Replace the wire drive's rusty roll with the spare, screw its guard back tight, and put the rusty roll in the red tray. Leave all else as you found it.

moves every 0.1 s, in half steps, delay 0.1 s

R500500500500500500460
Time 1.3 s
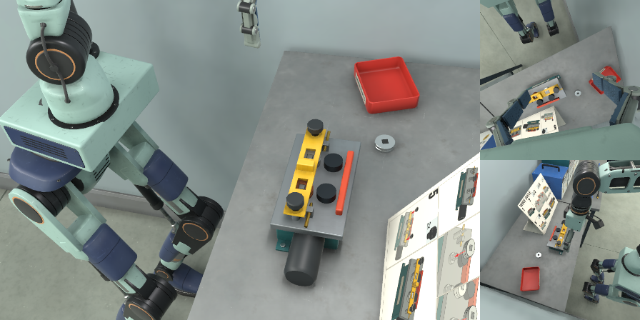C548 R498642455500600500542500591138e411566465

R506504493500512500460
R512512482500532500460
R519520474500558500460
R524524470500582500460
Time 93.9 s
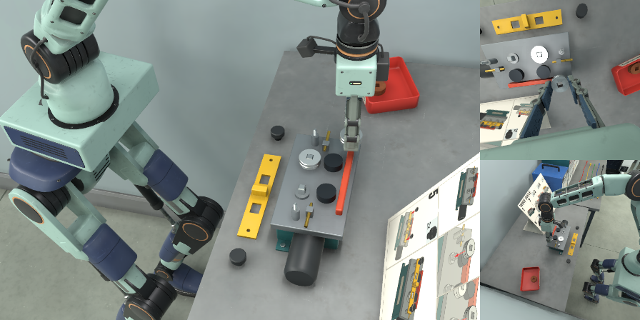C548 R527683423500600500515500599039e443586430

R423492429498512501500
R427494432498510501500
R435502441501510502500
R448510451501510502500
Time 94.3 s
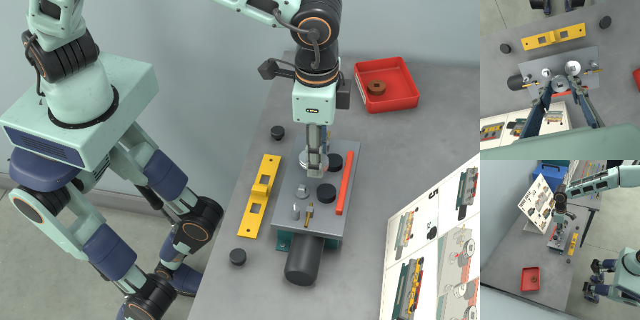C548 R511683408501600500524500597039e432580428

R470518472
R492520492e499506487
R500514500
R500504500
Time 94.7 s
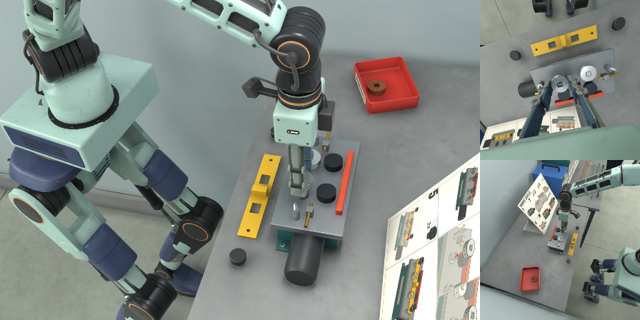C548 R507686404500600500526500597039e430581426

hold
hold
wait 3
R500504500
R500508500
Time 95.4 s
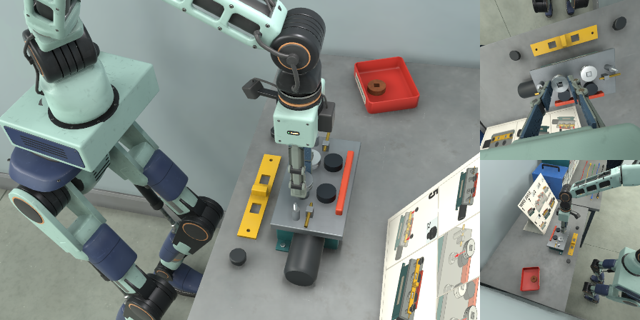C548 R507686405500600500526500597039e430581426

R500508500
R500506500
R500506500
R500506500
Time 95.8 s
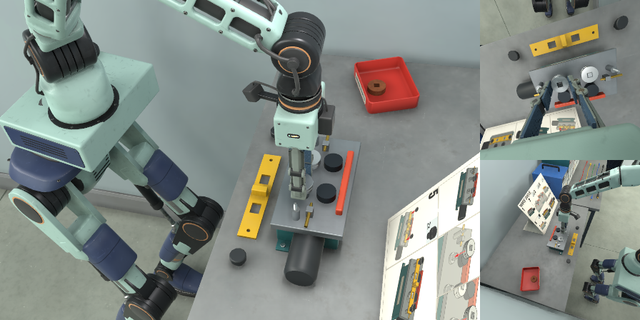C548 R507688405500600500526500597039e431581426

R500504500
R500502500
hold
hold
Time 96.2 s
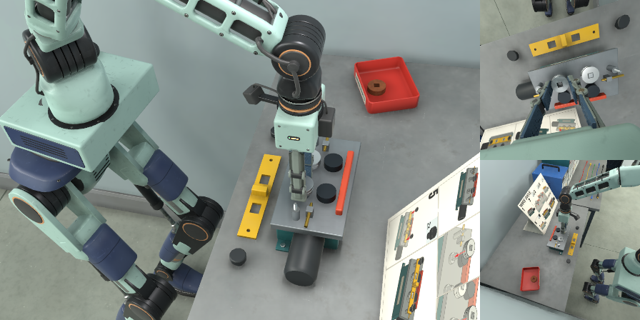C548 R508689405500600500526500597039e431582426

R500506500
R500514500
R500514500
R500510500
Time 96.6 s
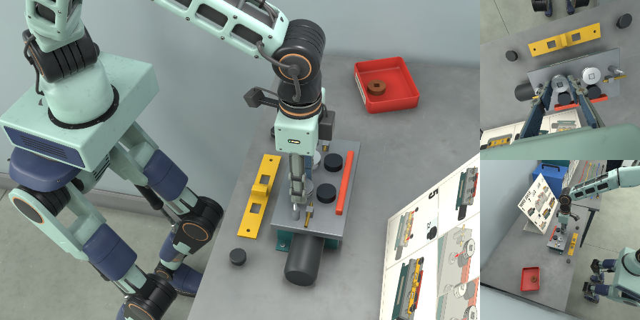C548 R508692404500600500526500597039e432582425

hold
hold
R498504501500500500515
R498504501500500500508
